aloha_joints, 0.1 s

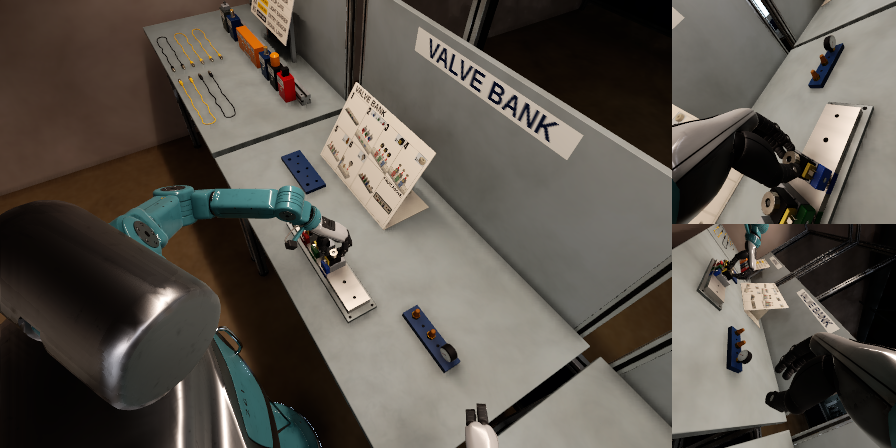R joints 7 28 8 111 71 -63 -60, 481 -260 173, 50 18 -85, 45 78 44, 30, tips 15 24 125, 24 69 125, 6 69 125. L joints 24 53 -31 111 48 -61 12, 459 270 108, 0 1 -100, -90 43 0, 17, tips 16 -30 124, 24 -62 125, 7 -63 125. Torso joints 409. Base. Camera 182 -229 977, 30 53 -79, 87 -49 0
[0.419, 0.921, -0.550, 1.943, 0.842, -1.065, 0.205, 0.18, 0.016, -0.030, 0.124, 0.024, -0.062, 0.125, 0.007, -0.063, 0.125, 0.120, 0.494, 0.144, 1.938, 1.241, -1.098, -1.040, 0.31, 0.015, 0.024, 0.125, 0.024, 0.069, 0.125, 0.006, 0.069, 0.125, 0.409, 0.000, 0.000, 0.000]

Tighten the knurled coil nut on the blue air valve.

[0.575, 0.969, -0.672, 1.762, 1.310, -1.010, -0.436, 0.03, 0.015, -0.041, 0.121, 0.023, -0.056, 0.123, 0.007, -0.059, 0.123, 0.121, 0.494, 0.144, 1.939, 1.240, -1.099, -1.039, 0.31, 0.015, 0.024, 0.124, 0.024, 0.069, 0.126, 0.006, 0.069, 0.125, 0.408, 0.000, 0.000, 0.000]
